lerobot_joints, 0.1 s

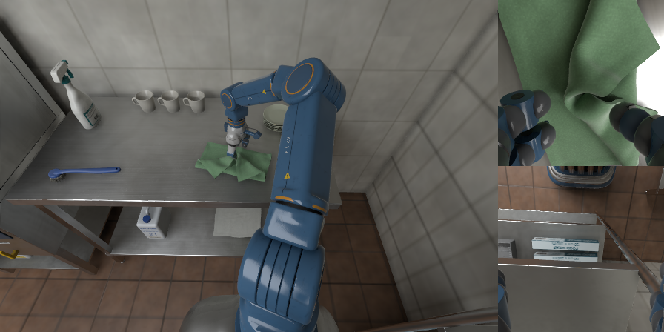R joints -42 35 -15 116 -14 41 -49, 379 11 1100, 0 0 -100, 0 100 0, 115, tips 0 -72 116, 15 70 117, -15 70 117. L joints 68 46 -56 85 52 57 -65, -73 674 982, -1 -5 -100, -35 -94 5, 44, tips 0 34 116, 15 -32 117, -15 -32 117. Torso joints 308. Camera -21 75 1636, -1 62 -79, 100 1 0
{"right_j1.pos": -41.8, "right_j2.pos": 35.0, "right_j3.pos": -14.5, "right_j4.pos": 115.6, "right_j5.pos": -14.0, "right_j6.pos": 41.1, "right_j7.pos": -49.4, "right_grip.pos": 100, "right_thumb_x.pos": 0.0, "right_thumb_y.pos": -71.6, "right_thumb_z.pos": 115.7, "right_index_x.pos": 15.3, "right_index_y.pos": 70.5, "right_index_z.pos": 117.4, "right_middle_x.pos": -15.3, "right_middle_y.pos": 70.5, "right_middle_z.pos": 117.4, "left_j1.pos": 67.6, "left_j2.pos": 46.5, "left_j3.pos": -56.0, "left_j4.pos": 84.8, "left_j5.pos": 52.1, "left_j6.pos": 56.8, "left_j7.pos": -65.0, "left_grip.pos": 38, "left_thumb_x.pos": 0.0, "left_thumb_y.pos": 33.9, "left_thumb_z.pos": 115.8, "left_index_x.pos": 15.2, "left_index_y.pos": -32.4, "left_index_z.pos": 117.4, "left_middle_x.pos": -15.4, "left_middle_y.pos": -32.5, "left_middle_z.pos": 117.5, "t1.pos": 308.1}

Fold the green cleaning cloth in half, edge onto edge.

{"right_j1.pos": -41.8, "right_j2.pos": 34.9, "right_j3.pos": -14.5, "right_j4.pos": 115.6, "right_j5.pos": -14.0, "right_j6.pos": 41.1, "right_j7.pos": -49.4, "right_grip.pos": 100, "right_thumb_x.pos": 0.0, "right_thumb_y.pos": -71.6, "right_thumb_z.pos": 115.8, "right_index_x.pos": 15.3, "right_index_y.pos": 70.4, "right_index_z.pos": 117.4, "right_middle_x.pos": -15.3, "right_middle_y.pos": 70.4, "right_middle_z.pos": 117.4, "left_j1.pos": 66.6, "left_j2.pos": 43.5, "left_j3.pos": -55.5, "left_j4.pos": 89.5, "left_j5.pos": 52.0, "left_j6.pos": 53.9, "left_j7.pos": -70.6, "left_grip.pos": 39, "left_thumb_x.pos": 0.0, "left_thumb_y.pos": 34.0, "left_thumb_z.pos": 115.7, "left_index_x.pos": 15.3, "left_index_y.pos": -32.5, "left_index_z.pos": 117.3, "left_middle_x.pos": -15.5, "left_middle_y.pos": -32.7, "left_middle_z.pos": 117.4, "t1.pos": 308.1}
